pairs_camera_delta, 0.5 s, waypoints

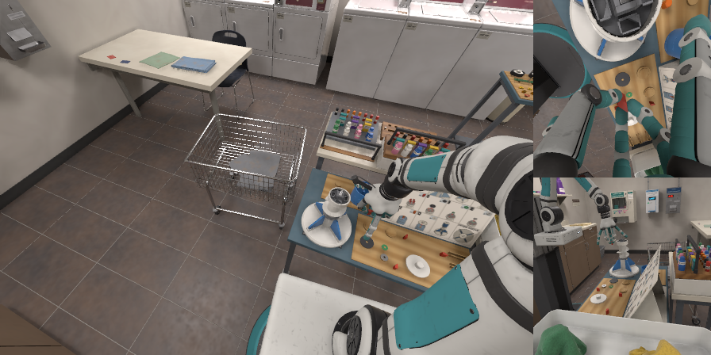R 365 117 741, 6 50 86, 100 2 -8, 12, tips 0 -14 146, 102 -33 139, 8 11 147, -9 11 146, -93 -30 143. Base. Camera 1644, 0 -62 -79

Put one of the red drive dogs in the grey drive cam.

position x=-90 y=-46 z=+5 rotation rx=+5.4 ry=+16.7 rz=+20.9 grip=-12 thumb thumb_x=+0 thumb_y=+5 thumb_z=-3 index index_x=+0 index_y=+0 index_z=-1 middle middle_x=-5 middle_y=-5 middle_z=-3 ring ring_x=+4 ring_y=-2 ring_z=-2 little little_x=+0 little_y=+0 little_z=+0 | base forward=+0 left=+0 turn_left=+0.0
